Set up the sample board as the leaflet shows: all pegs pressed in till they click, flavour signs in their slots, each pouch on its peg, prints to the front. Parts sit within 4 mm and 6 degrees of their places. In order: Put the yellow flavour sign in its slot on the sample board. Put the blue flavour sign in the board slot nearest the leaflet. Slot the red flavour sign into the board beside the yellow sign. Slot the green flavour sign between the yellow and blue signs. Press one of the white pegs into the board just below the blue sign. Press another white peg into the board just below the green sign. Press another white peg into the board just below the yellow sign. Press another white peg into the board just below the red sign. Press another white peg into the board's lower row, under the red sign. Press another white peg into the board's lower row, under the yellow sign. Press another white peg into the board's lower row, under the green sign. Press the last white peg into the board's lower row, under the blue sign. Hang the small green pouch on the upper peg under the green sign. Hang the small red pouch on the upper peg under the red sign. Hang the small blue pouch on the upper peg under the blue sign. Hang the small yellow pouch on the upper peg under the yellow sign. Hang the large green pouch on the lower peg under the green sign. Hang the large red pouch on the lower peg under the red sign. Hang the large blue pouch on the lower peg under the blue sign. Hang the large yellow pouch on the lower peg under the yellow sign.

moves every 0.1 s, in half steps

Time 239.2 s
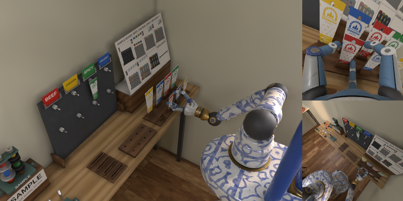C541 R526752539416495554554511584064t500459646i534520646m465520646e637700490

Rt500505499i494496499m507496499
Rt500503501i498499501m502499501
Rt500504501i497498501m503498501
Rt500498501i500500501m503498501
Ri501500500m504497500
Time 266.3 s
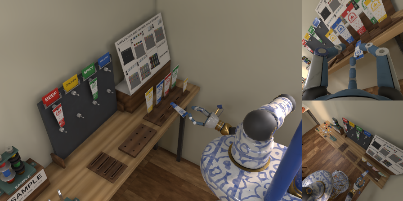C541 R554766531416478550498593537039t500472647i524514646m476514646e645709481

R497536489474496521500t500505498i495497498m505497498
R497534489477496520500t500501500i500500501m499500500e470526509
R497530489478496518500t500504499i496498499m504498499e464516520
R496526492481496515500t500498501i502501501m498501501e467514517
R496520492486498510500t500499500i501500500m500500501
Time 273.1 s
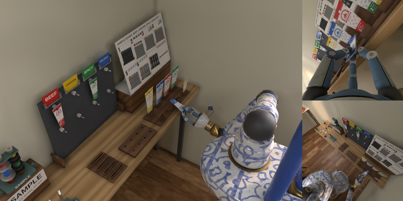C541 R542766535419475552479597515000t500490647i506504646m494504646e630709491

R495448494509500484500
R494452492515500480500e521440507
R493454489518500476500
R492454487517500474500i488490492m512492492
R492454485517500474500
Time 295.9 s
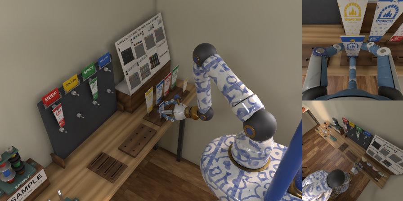C541 R513754519423539550563546562045t500470647i527516647m474515646e550648486

Ri496498498
Rt500503499i495497498m504497499
Rt500503499m503498499
Ri498498500
hold
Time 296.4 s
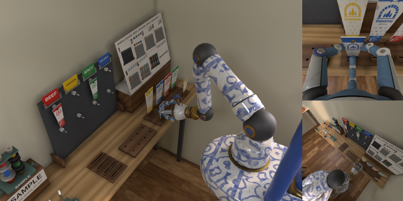C541 R513754519423539550563546562038t500471646i524515646m478512645e550648486

hold
Rt500502500
R499500502i499497499
Rt500501500m499501501
hold
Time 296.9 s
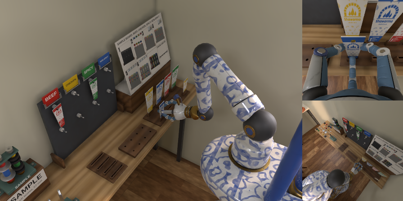C541 R513754519423539550563546562038t500472646i525515646m479512645e550648486

Ri499498500
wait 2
Rt500501500i500499500
Rt500499500i500500499
Ri501500500m499501500
Rt500499500i501500500
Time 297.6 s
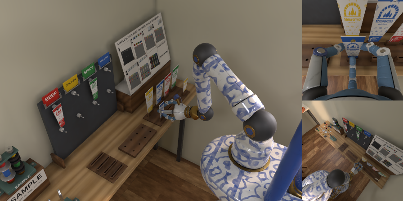C541 R513754519423539550563546562041t500470647i526515646m477513646e550648486

hold
hold
R500496500
R500494500
R500492500
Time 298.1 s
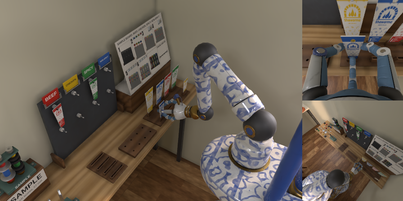C541 R513753519423539550563546562042t500470647i526515646m477514646e550648486

R500492500
R498490499
R498490499
R500492500
hold
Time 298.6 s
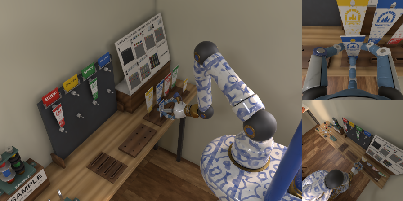C541 R512751519423539550563546562042t500470647i526515646m477514646e551645485

R500498500
hold
R500498500
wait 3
R500496500
R500494500
R500488500
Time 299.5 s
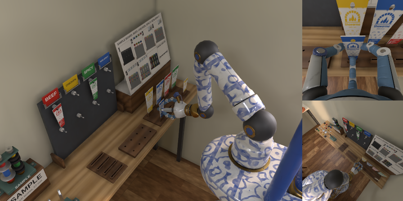C541 R512750519423539550563546562042t500470647i526515646m477514646e551644485

R498484499
R498480499
R500478500
R500476500
R498474499
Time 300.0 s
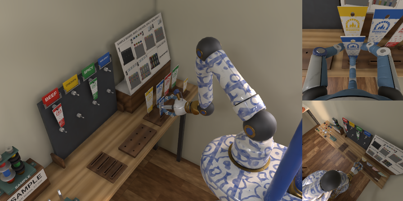C541 R512745519423539550563546562042t500470647i526515646m477514646e552639482

R491466495e498470479
R485456489501500503500
R480448483501500504500
R475444480503500505500
R469444478503500505500
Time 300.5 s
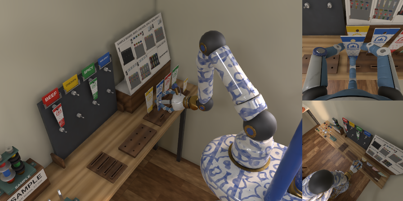C541 R508733516422537550562547563042t500470647i526515646m477514646e553629475

R465446478503500505500
R459450479
R452454479
R448458479
R446462479
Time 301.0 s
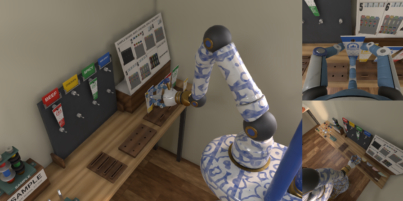C541 R497720510421535550561548563042t500470647i526515646m477514646e554618464

R445462481e493476456
R444464485
R442466490
R440468498
R439472508
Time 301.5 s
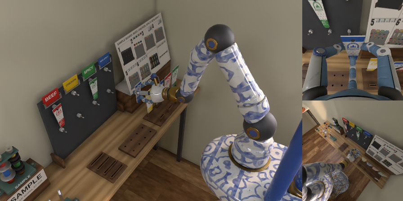C541 R481711507421535550561548563042t500470647i526515646m477514646e553613455

R438476516
R440478523
R441480528
R442482530
R442486530
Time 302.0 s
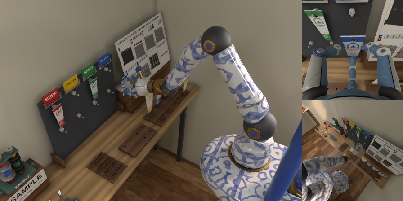C541 R465706513421535550561548563042t500470647i526515646m477514646e550615454

R449490530
R456496528
R468498523e482518505
R479500514
R488500505
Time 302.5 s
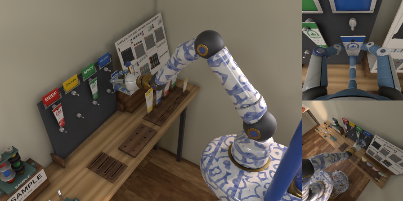C541 R455704519421535550561548563042t500470647i526515646m477514646e545620456

R497500503
hold
hold
hold
R499496502
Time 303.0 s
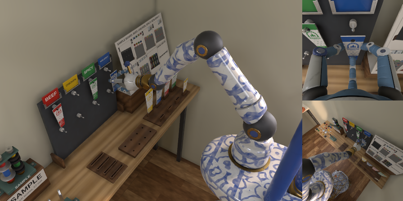C541 R454704519421535550561548563042t500470647i526515646m477514646e545620456

R497492503
R497490503
R497490503498500499500
R497490503
R495492503
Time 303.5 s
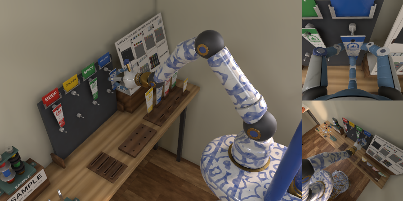C541 R453702520421535550561548563042t500470647i526515646m477514646e546619456

R493494502
R492496504
R492498506
R492500506
R492502504
